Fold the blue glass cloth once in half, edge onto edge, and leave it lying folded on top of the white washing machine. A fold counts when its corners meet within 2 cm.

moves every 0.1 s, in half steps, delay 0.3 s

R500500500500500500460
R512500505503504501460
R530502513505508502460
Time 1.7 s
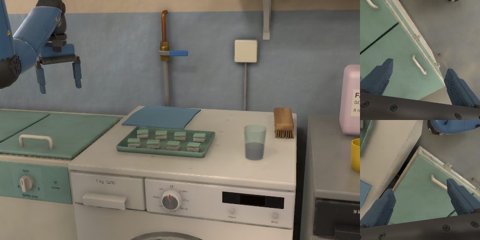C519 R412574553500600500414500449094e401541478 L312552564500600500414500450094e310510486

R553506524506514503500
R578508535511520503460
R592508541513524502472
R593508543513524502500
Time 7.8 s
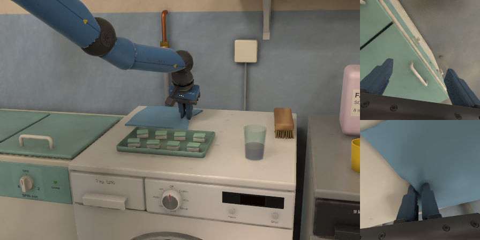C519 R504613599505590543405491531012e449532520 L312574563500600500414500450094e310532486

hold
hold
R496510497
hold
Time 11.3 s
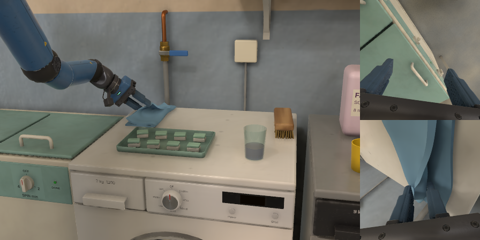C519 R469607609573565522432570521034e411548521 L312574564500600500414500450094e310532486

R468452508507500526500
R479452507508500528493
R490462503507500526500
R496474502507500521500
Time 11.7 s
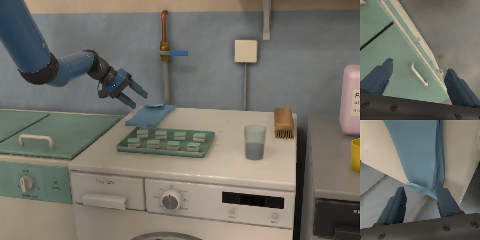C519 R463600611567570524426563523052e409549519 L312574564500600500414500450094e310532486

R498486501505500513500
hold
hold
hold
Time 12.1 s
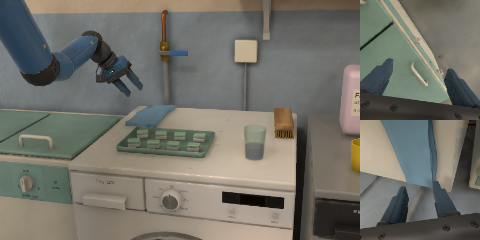C519 R459592612553580528415546526045e411550518 L312574564500600500414500450094e310532486

hold
hold
hold
hold
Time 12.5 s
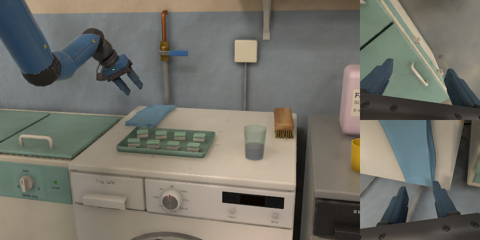C519 R459591612551581529414544526045e411550518 L312574564500600500414500450094e310532486

hold
hold
hold
hold
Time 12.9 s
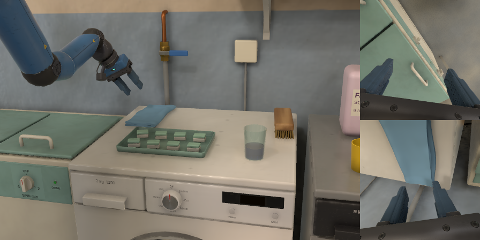C519 R459591612551581529414545526045e411550518 L313574564500600500414500450094e310532486

hold
hold
hold
hold
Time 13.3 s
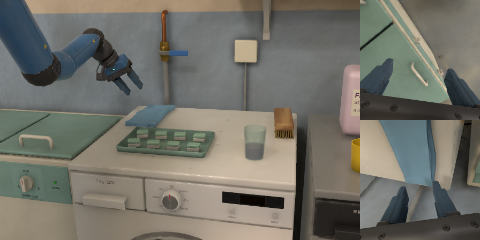C519 R459591612551581529414545526045e411550518 L312574564500600500414500450094e310532486

done
